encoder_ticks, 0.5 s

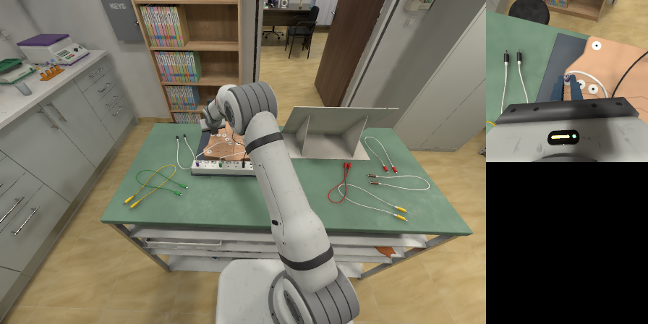R joints -24 49 79 -11 17 15, 764 305 83, 54 19 -82, 32 -95 0, 11. Torso joints 541. Base. Head 0 48. Camera 2 150 690, 67 0 -74, 0 -100 0
1771,2604,2952,1928,2242,2214,11,541,0,0,2048,2047,2594

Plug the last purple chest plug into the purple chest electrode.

1772,2607,2955,1931,2236,2214,0,540,0,0,2048,2047,2594
